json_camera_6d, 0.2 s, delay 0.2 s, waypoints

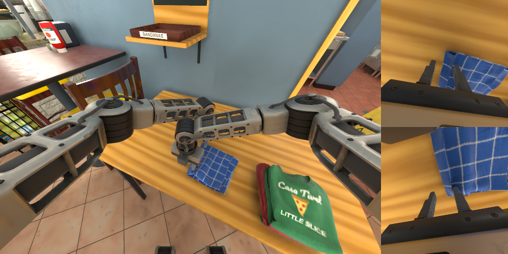R -9 155 524, 2 68 73, 89 32 -32, 40. L 50 76 606, 0 70 71, 89 33 -32, 40. Base. Head 0 45. Camera 521, 0 -71 -71
{"right": {"position": [-0.009, 0.155, 0.524], "rotation": [0.455, -0.655, 0.604, 0.890, 0.322, -0.322], "gripper": 0.040}, "left": {"position": [0.050, 0.076, 0.606], "rotation": [0.461, -0.631, 0.624, 0.887, 0.328, -0.323], "gripper": 0.040}, "base": [0.000, 0.000, 0.000], "head": [-0.001, 0.786]}

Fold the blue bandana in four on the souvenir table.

{"right": {"position": [-0.009, 0.155, 0.524], "rotation": [0.451, -0.660, 0.601, 0.892, 0.320, -0.318], "gripper": 0.040}, "left": {"position": [0.050, 0.076, 0.606], "rotation": [0.462, -0.630, 0.624, 0.887, 0.328, -0.325], "gripper": 0.040}, "base": [0.000, 0.000, 0.000], "head": [-0.001, 0.786]}
